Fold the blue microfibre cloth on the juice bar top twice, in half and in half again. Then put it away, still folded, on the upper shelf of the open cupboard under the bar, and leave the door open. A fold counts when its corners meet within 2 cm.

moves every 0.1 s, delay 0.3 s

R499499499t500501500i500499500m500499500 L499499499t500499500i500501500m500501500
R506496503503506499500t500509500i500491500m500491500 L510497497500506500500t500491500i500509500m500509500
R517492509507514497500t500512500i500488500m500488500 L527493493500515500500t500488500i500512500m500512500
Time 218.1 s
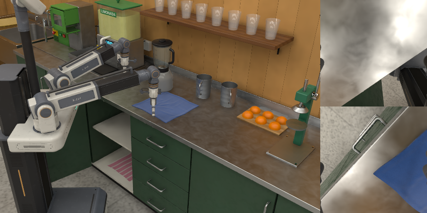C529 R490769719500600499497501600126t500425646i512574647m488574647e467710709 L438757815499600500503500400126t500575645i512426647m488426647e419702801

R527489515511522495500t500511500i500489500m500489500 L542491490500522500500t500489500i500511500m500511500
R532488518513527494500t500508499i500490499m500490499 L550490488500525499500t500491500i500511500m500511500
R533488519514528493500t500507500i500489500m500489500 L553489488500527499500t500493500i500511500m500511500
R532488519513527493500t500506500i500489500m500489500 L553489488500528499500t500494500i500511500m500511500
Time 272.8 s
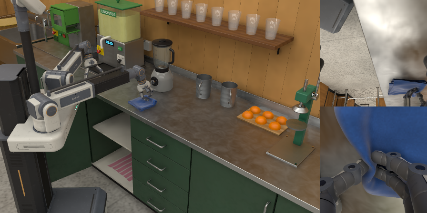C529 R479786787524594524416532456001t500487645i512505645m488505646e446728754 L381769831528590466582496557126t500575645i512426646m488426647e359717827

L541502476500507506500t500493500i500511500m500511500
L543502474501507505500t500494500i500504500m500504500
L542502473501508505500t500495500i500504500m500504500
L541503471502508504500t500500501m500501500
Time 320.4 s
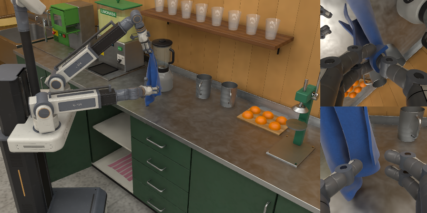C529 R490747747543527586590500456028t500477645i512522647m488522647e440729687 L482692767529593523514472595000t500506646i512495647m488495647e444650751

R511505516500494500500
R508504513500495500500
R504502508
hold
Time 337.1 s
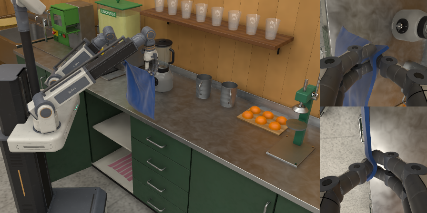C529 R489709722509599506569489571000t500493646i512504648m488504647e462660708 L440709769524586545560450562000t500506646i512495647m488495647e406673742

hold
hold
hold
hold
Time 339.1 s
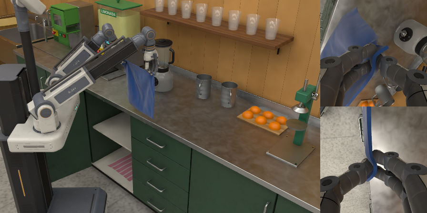C529 R489709722509599506569489571000t500493646i512504648m488504647e462660708 L439709769528591531518463591000t500506646i512496647m488495647e404671748

L499499500497495498500
hold
L499499499499499499500
hold
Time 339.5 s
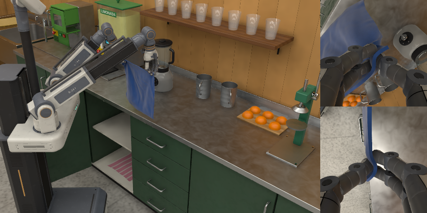C529 R489709722509599506569489571000t500493646i512504648m488504647e462660708 L439710769530591528505469595000t500506646i512496647m488495647e403671749

hold
hold
hold
R508507508502500498500 L505504506504499505500
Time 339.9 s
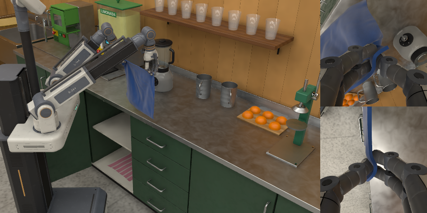C529 R489709722509599506569489571000t500493646i512504648m488504647e462660708 L439710769531591527503471596000t500506646i512496647m488495647e403671750

R517515517504500496500 L512509512508499509500
R522519522505500494500 L518512516510499511500
R523519523506500493500 L518513518509499512500
R522519523506500492500 L520515520505502513500
R521520522505500491500 L523518523500505513500
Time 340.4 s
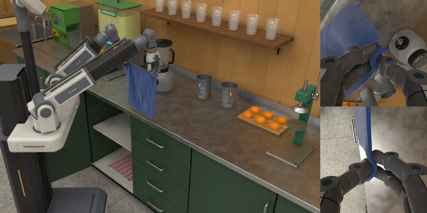C529 R495715728514598511569483571000t500493646i512504648m488504647e465665711 L444713773520591535505463593000t500506646i512496647m488495647e412673749

R519522521505501492500 L523521525497507513500
R518525520505501493500 L522523524495508512500
R517527518504500494500 L521526523494509512500
R516527517504500494500 L520528522494509512500
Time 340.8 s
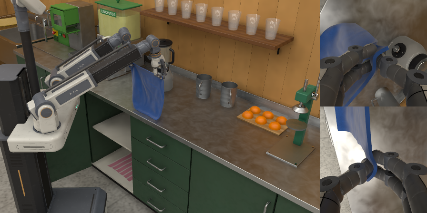C529 R505724738525595518566470569000t500493646i512504648m488504647e468674716 L453721783504593537518463591000t500506646i512496647m488495647e429677757

R516526517505501493500 L519528520495508510500
R515525516506501493500 L518527518496507508500
R514525515506501493500 L517527518496506507500
R514525515505500493500 L516528518497506506500
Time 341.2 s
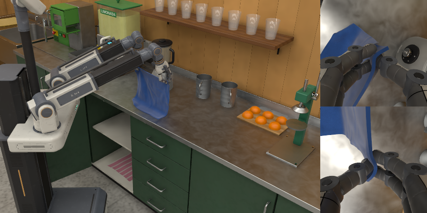C529 R512736746533591524564460566000t500493646i512504648m488504647e470687720 L462734792492595529535476590000t500506646i512496647m488495647e445684769

R514526515505500493500 L516528518497506505500
R514525515506501493500 L516527517497506505500
R513524514506501494500 L516527517497506506500
R512522513505500494500 L515525516498505505500
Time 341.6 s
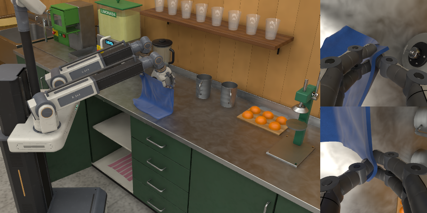C529 R519748753541586530560449562000t500493646i512504648m488504647e472699723 L469746800485596524545485588000t500506646i512496647m488495647e456694778

R509517511504500495500 L512520513498504504500
R506512507503501496500 L508513509499503503500
R502506503 L504506504
R500500500
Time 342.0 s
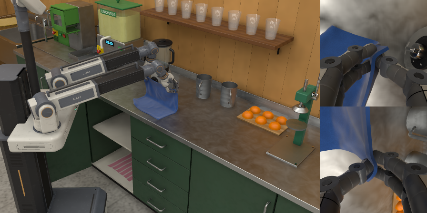C529 R525757759548580536556441558000t500493646i512504648m488504647e473709724 L475756806479595522552491585000t500506646i512496647m488495647e464702784

hold
hold
hold
hold
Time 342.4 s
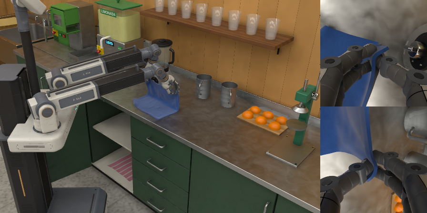C529 R526759760550579537555439557000t500493646i512504648m488504647e473713726 L477759808478595522553493584000t500506646i512496647m488495647e468705787

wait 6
R499498499
hold
hold
hold
hold
hold
R494489492498499502500 L493489492500501499500
R489480485496499504500 L487479484501502497500
R485471479495499506500 L482470476502503495500
R483467476494499508500 L480465472502503495500
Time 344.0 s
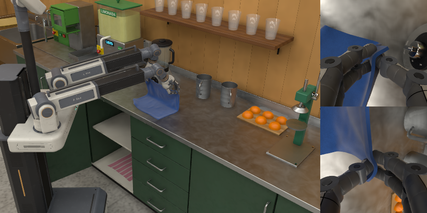C529 R525758759549579536555440558000t500493646i512504648m488504647e473711725 L477758807478595522554493584000t500506646i512496647m488495647e467704786

R482464473493499509500 L479462470503503495500
R481463472493500509500 L478462469503503495500
R481463471493500508500 L478463469503503494500
R482464471493499508500 L480463468503503493500
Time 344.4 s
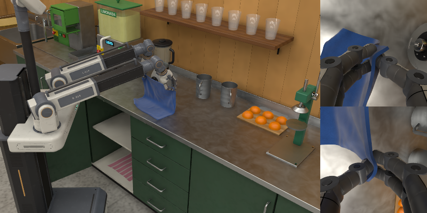C529 R520747751541586531560449562000t500493646i512504648m488504647e472701721 L470746798485596525556487582000t500506646i512496647m488495647e458696778

R484466471494499507500 L482464468504504492500
R485467471496500505500 L483465468506504491500
R486467470497500504500 L483466467506504490500
R486468470496500504500 L483467466506504490500
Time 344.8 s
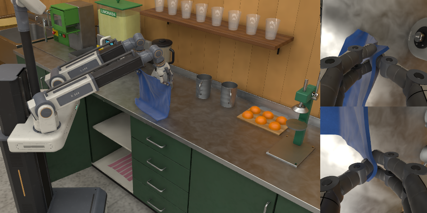C529 R511731737530593521564464567000t500493646i512504648m488504647e471681714 L461729784498595531558476577000t500506646i512496647m488495647e440681760

R486469469496499504500 L483471465505504490500
R486471469496499505500 L484475464504504490500
R486478467496500505500 L485483465497505492500
R487486467496500504500 L486492467490506495500
